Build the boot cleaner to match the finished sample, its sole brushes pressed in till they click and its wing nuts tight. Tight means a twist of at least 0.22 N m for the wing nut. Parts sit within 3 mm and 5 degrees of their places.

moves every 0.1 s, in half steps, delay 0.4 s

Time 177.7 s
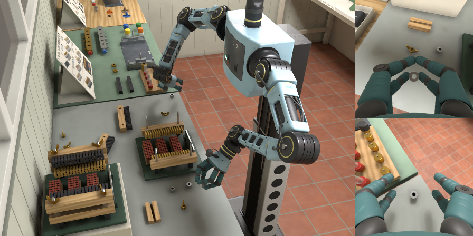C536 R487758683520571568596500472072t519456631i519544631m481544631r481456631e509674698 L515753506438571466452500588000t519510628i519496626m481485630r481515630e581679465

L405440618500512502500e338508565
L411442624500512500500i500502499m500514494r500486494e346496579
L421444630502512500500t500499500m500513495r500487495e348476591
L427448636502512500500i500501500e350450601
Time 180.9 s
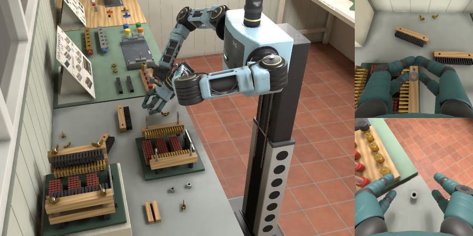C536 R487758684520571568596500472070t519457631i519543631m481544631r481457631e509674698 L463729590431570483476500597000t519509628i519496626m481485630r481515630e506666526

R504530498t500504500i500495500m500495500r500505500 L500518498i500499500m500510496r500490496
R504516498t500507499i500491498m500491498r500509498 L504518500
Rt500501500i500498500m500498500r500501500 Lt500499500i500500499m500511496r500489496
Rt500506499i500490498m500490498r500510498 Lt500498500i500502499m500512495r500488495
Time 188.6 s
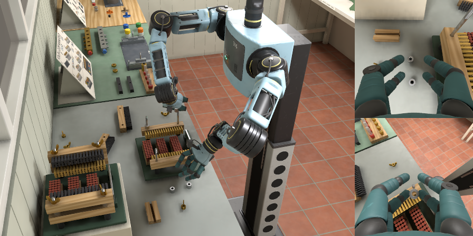C536 R494728594520570568596501472013t519485631i519515631m481516631r481485631e479650623 L501755519432571483476500597034t519525631i519475631m481475631r481525631e546671468

Rr500509498
L502498502
hold
R500500504r500509497
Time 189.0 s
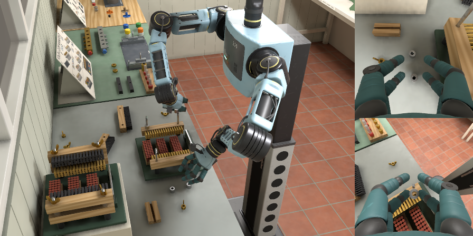C536 R494728594520571568596501472013t519485631i519515631m481515631r481485631e479650622 L503758518432571483476500597034t519525631i519475631m481475631r481525631e549674467

R500500506 L500498506
Rm500491496
R502500506r500509496
hold
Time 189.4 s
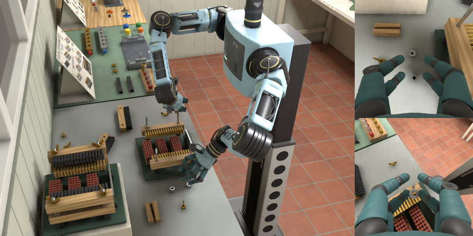C536 R494728594520571568596501472013t519485631i519515631m481515631r481485632e479650622 L503758518432571483476500597034t519525631i519475631m481475631r481525631e549674467

Rm500491497
hold
R502500504m500490497 L502500502
R506504518 L502514502e504512502
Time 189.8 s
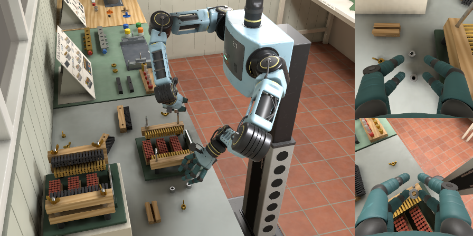C536 R494728595520571568596501472013t519485631i519515631m481515631r481485632e479650623 L503758519432571483476500597034t519525631i519475631m481475631r481525631e549674467

R512510536 L504532502e508526506
R512512538 L506546502e506532510
R508514526 L504548502
R502518512r500509496 L504540502
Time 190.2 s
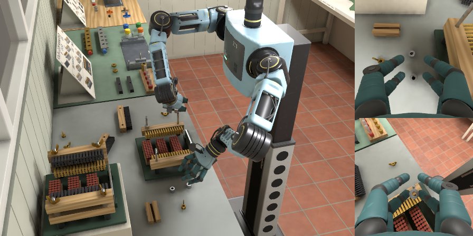C536 R494728595520571568596501472013t519485631i519515631m481515631r481485631e479650623 L503758519432571483476500597034t519525631i519475631m481475631r481525631e549674467

R502522502 L502530502
R502516500
hold
Rm500490496
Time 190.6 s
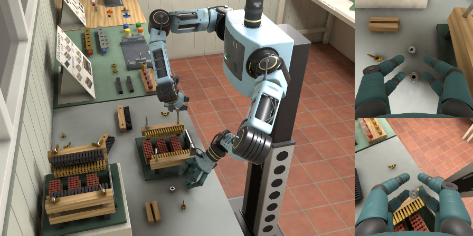C536 R495730600519571568596501472013t519485631i519515631m481515631r481485631e478650626 L503764519432571483476501597034t519525631i519475631m481475631r481525631e550678469

L502500502
Rr500510497
R500500502
Lt500491500i500505500m500509500r500491500
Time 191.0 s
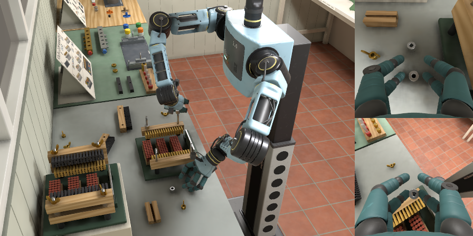C536 R495733600520571568596500472013t519485631i519515631m481515631r481485631e478652626 L503768519431571483476500597034t519525631i519475631m481475631r481525631e549681470

Lt500489500m500511500r500489500
Lt500495500i500506500m500505500r500495500
Lt500496500i500506500m500505500r500495500
Lt500498500i500506500
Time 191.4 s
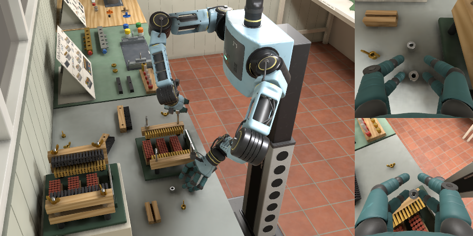C536 R495733600520571568596500472013t519485631i519515631m481515631r481485631e478652626 L503768519432571483476500597034t519525631i519475631m481475631r481525631e549681470

Lt500497499i500505498m500505498r500495498
Rr500511496 Lt500493497i500510495m500512495r500488495
Lt500500501i500501500m500502500r500498500
R502504502 L502496502t500502501
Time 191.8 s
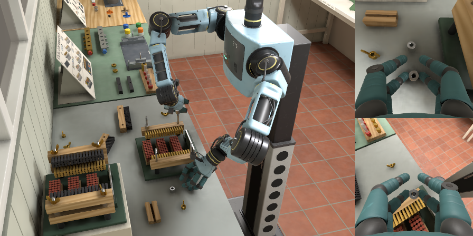C536 R495733600520571568596500472013t519485631i519515631m481515631r481485631e478652626 L503768519432571483476500597019t519517631i519481631m481483631r481517631e549681470

R502514502 L502490502
R502522502 L502480502r500497500
R502524502m500490497 L502464502r500497499
R502520502 L500450502m500503499
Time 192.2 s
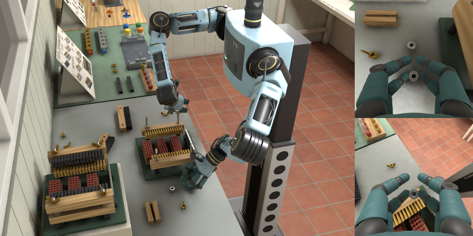C536 R495733600520571568596500472013t519485631i519515631m481515631r481485631e478652626 L503768519432571483476500597006t519511630i519489629m481485631r481516631e549681470

R502512502 L500444500r500496499
Rr500511496 L502450502m500504499
R502504502 L502466502r500496499
Lm500504499
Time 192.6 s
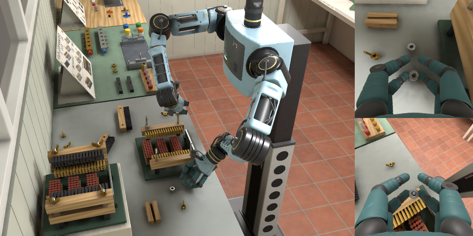C536 R495736600520571568596500472013t519485631i519515631m481515631r481485631e478654625 L503766519432571483476500597013t519515631i519486631m481484632r481516632e550679469

Lr500496498
Lm500505498
Lr500495498
R502502502m500489496
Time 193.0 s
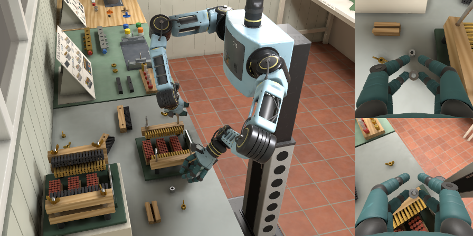C536 R495738600519571568596501472013t519485631i519515631m481515631r481485631e478655625 L503757519432571483476500597013t519515631i519486631m481484632r481516632e552675467

R502516502r500512496
R502534502
R502548502
R502552502 Lm500505498r500494498
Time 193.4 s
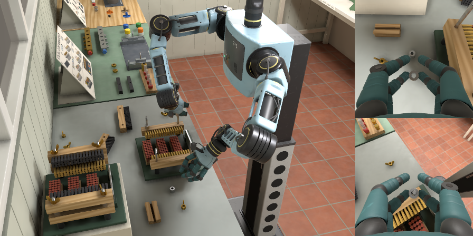C536 R495738600519571568596501472013t519485631i519515631m481515631r481485631e478655625 L503757519432571483476500597013t519515631i519486631m481484631r481516631e552675466

R502542502
R502530502
Lm500506499
Lr500493498
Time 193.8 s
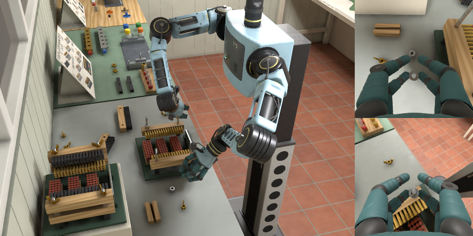C536 R495742600520571568596500472013t519485631i519515631m481515631r481485631e479658623 L503757519432571483476500597013t519515631i519486631m481484631r481516631e552675466

hold
hold
hold
Rt500491500i500509500m500499497r500502497
